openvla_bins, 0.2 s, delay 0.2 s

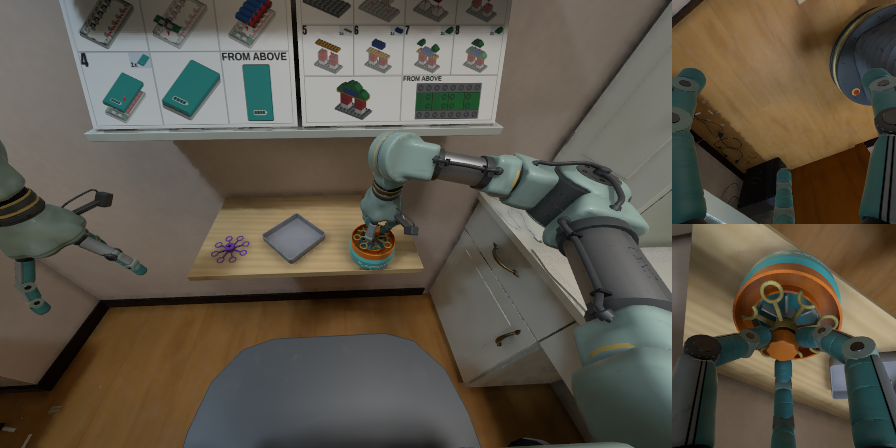R 101 14 584, -1 55 83, -100 4 -4, 27, tips 0 -22 145, 18 11 145, -19 10 146. L -467 91 435, 0 72 70, 100 -3 3, 142, tips 0 82 147, 71 -41 147, -71 -41 147. Base. Head -3 44. Camera 520, 0 -72 -70

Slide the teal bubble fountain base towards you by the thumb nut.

128 128 128 128 128 128 72 128 127 129 130 129 129 125 131 130 128 128 128 128 128 128 255 128 128 128 128 128 128 128 128 128 128 128 128 128 128
